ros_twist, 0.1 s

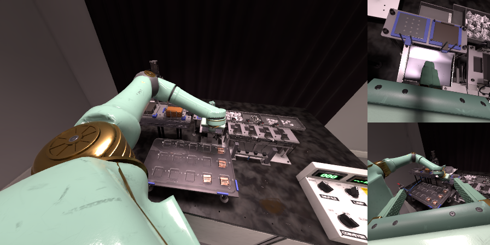R 414 -82 422, -4 100 -7, 100 4 1, 110. L 552 426 146, 45 44 -78, 69 -72 0, 0. Camera 128 72 600, 43 65 -63, 83 -55 0

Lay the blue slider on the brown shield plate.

right_twist: {linear: {x: 0.000, y: 0.001, z: 0.000}, angular: {x: 0.00, y: 0.00, z: 0.00}}
right_gripper: {position: 0.110}
left_twist: {linear: {x: -0.029, y: -0.023, z: 0.051}, angular: {x: 0.00, y: 0.00, z: 0.00}}
left_gripper: {position: 0.000}
